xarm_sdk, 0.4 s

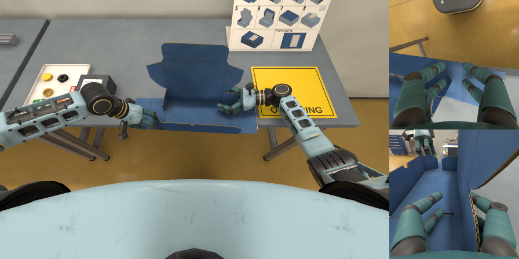R 490 -109 850, 9 95 -30, 100 -8 3, 40, tips 19 -28 131, 19 28 131, -19 28 131, -19 -28 131. L 391 180 852, 14 -35 -92, 11 93 -34, 30, tips 19 23 131, 19 -23 131, -19 -23 131, -19 23 131. Base. Head 0 66. Camera 109 1 1419, 41 0 -91, 0 -100 0
right.set_servo_cartesian([489.6, -108.7, 850.3, 174.2, -72.6, 91.0])
right.set_gripper_position(306)
right.move_thumb(18.9, -28.2, 130.9)
right.move_index(18.6, 28.3, 131.0)
right.move_middle(-18.6, 27.9, 131.0)
right.move_ring(-18.6, -28.3, 131.3)
left.set_servo_cartesian([391.1, 180.2, 851.6, -159.8, 9.8, 176.6])
left.set_gripper_position(228)
left.move_thumb(18.6, 23.3, 131.1)
left.move_index(18.6, -22.9, 130.9)
left.move_middle(-18.6, -22.5, 131.0)
left.move_ring(-18.6, 23.4, 131.0)
base.move(0.0, 0.0, 0.0)
head.move(0.0, 66.0)

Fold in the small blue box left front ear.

right.set_servo_cartesian([488.7, -108.2, 841.6, 171.7, -71.9, 93.3])
right.set_gripper_position(190)
right.move_thumb(18.9, -28.1, 131.0)
right.move_index(18.6, 21.6, 130.0)
right.move_middle(-18.6, 27.4, 131.5)
right.move_ring(-18.6, -31.3, 131.3)
left.set_servo_cartesian([422.2, 119.7, 851.0, -163.8, 0.2, 176.9])
left.set_gripper_position(226)
left.move_thumb(18.6, 22.7, 131.1)
left.move_index(18.6, -22.7, 131.2)
left.move_middle(-18.6, -22.9, 131.1)
left.move_ring(-18.6, 23.2, 131.0)
base.move(0.1, -0.1, 0.0)
